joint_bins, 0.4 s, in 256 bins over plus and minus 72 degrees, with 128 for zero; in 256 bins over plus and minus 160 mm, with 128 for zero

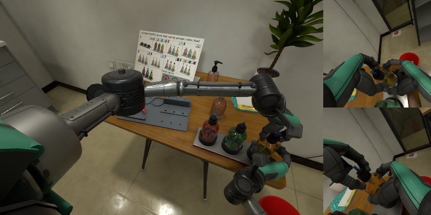R joints 17 27 -54 106 125 87 -9, 508 -152 837, 96 11 -26, 11 -99 0, 54, tips 15 8 124, 24 77 125, 6 78 125, -10 43 56, -22 41 51. L joints 81 12 -84 82 67 -53 10, 510 -144 887, 2 0 -100, -48 88 -1, 39, tips 16 -20 124, 24 -74 125, 7 -74 125, -10 -40 66, -21 -39 59. Torso joints 248. Base. Head 27 39. Camera 128 39 1303, 61 35 -71, 45 -89 -5

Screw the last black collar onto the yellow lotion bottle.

128 128 128 128 128 128 128 106 128 128 128 128 128 128 128 128 128 128 128 128 128 128 128 125 114 127 131 80 85 221 105 128 128 128 128 128 128 128 128 128 128 128 128 128 128 128 128 128 128 128 128 128
